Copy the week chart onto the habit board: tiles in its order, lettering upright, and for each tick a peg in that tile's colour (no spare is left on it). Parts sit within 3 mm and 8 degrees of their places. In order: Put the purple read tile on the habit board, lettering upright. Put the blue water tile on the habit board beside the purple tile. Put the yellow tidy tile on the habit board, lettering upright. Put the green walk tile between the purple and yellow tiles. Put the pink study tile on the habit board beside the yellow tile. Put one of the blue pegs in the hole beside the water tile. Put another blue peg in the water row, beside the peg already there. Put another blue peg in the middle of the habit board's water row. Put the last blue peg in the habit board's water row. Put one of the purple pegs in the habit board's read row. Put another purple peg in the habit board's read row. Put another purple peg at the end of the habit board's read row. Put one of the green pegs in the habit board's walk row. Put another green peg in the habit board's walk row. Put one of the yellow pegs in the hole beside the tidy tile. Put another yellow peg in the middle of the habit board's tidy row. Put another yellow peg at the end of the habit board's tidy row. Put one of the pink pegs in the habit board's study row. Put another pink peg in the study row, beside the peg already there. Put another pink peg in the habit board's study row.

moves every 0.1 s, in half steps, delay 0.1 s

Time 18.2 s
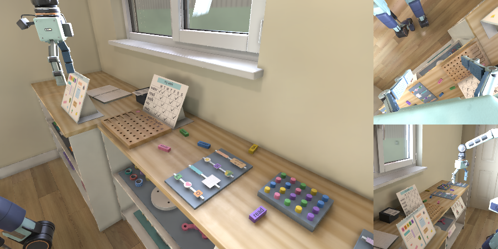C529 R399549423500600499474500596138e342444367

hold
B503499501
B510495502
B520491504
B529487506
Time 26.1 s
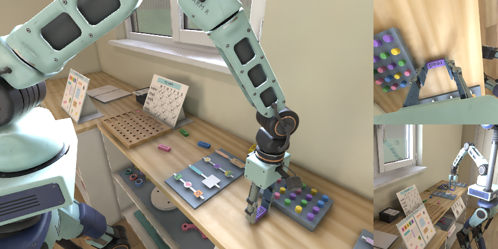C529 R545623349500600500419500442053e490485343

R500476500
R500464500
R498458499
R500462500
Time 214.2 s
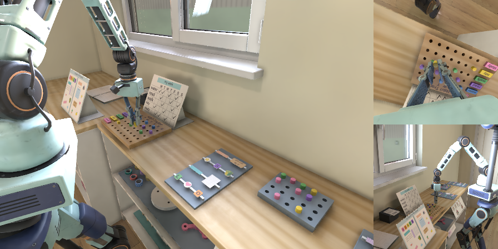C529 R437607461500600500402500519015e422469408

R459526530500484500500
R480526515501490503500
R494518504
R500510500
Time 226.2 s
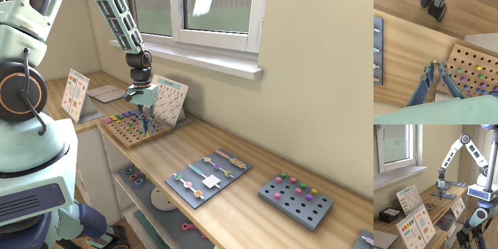C529 R454607441500600500403500525015e432462399

R438514547500476500500
R460524533501480503500
R480526515501488503500
R495520502502494501500
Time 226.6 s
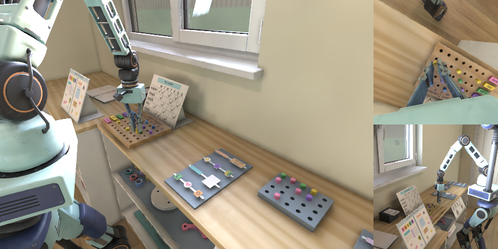C529 R444611448500600499401500510015e429466404

R500510500
R500502500500500500500
R500500500
hold
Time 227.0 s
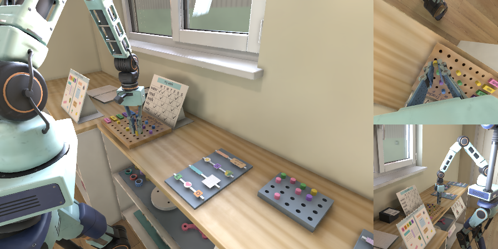C529 R444612448500600500400500510015e429467405

hold
R500510500
R500518500
R500520500
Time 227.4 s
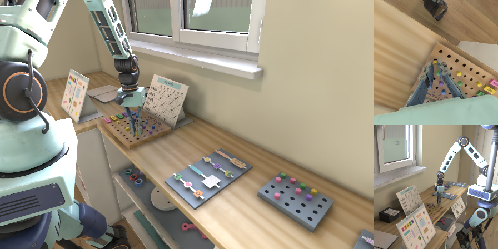C529 R444614448500600500400500510015e430468406

R500516500
R500514500
R500514500
R500514500
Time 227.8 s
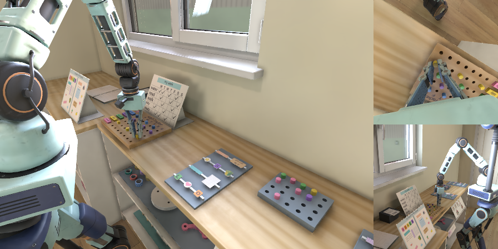C529 R444618448500600500400500510015e430471408

R500512500
R500508500
hold
hold
R500502500500500500514
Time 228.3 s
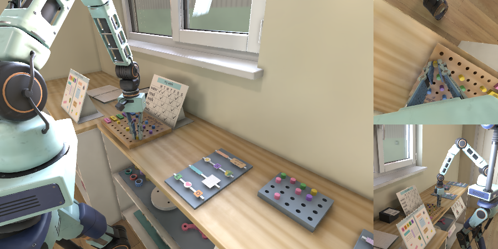C529 R444619448500600500400500510015e431472409

R500502500500500500510
hold
hold
hold
hold
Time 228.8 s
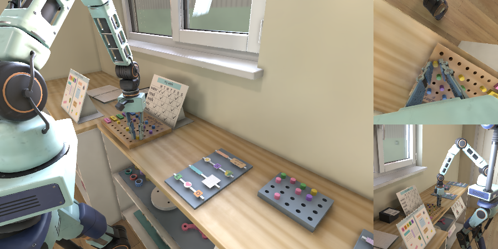C529 R444619448500600500400500510024e431471409

R500494500
R500476500
R509454493501504498500
R526438481500508500500
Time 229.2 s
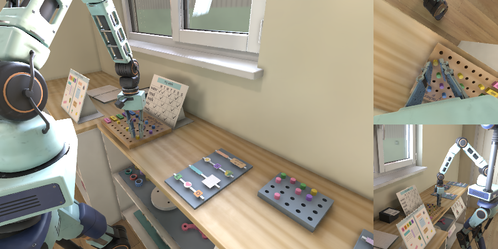C529 R445614448500600500401500511025e430468406

R547448466500514500500
R569476451500520500500
R583496440498524499500
R585500439497526501500
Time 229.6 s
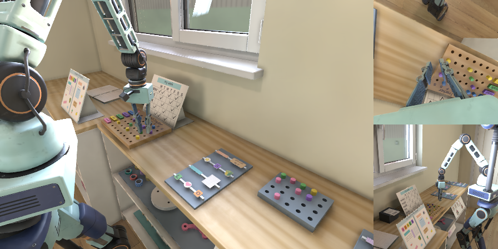C529 R458607438501600500403500524025e435462397

R585500439500526500500
R585500439500526500500
R583500438500526500500
R583500438498526499500
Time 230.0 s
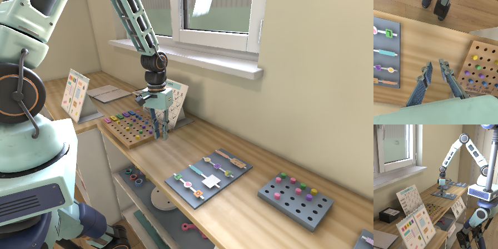C529 R477607424500600500410500544025e446462390

R583500438498526499500
R585500439500526500500e537506479
R585500439501524498500
R585500439499524497500
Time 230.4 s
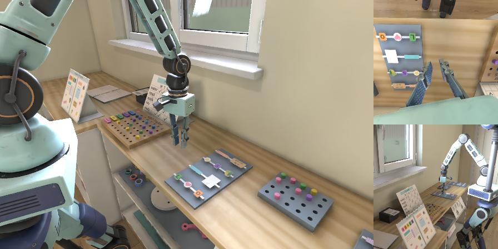C529 R495607410500600500420500560025e455463385

R586500437498526499500
R585500439500526500500
R583500438500526500500
R583500438500526500500
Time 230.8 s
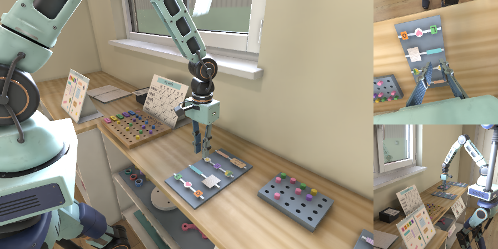C529 R514607396500600500434500575025e464466379

R586500437501526498500
R585500439499526497500
R583500438498526499500
R585500439500526500500
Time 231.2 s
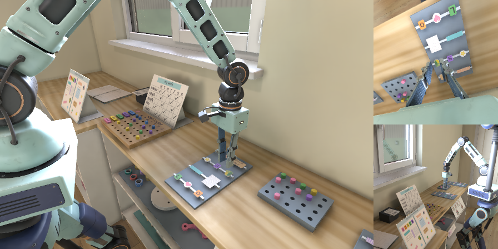C529 R533607382500600500450500587025e474472374

R585500439501526498500
R583500438501526498500
R583500438501524498500
R583500440501524498500
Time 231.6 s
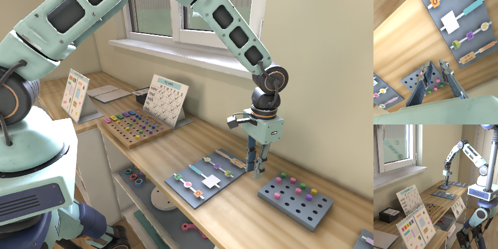C529 R551607369500600500467500595025e483481368

R570506449499524497500
R547520466498520499500
R528526481501514498500
R510524491501508498500
